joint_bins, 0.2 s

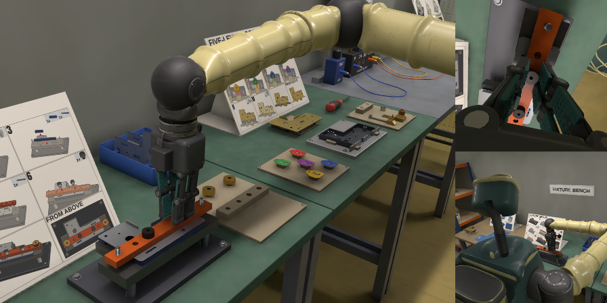R joints 93 21 83 104 91 84 -3, 664 98 117, 0 0 -100, -100 7 0, 17. Torso joints 630. Camera 186 718 594, 47 -77 -42, -84 -54 5

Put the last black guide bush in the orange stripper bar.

127 128 127 127 127 127 128 0 128
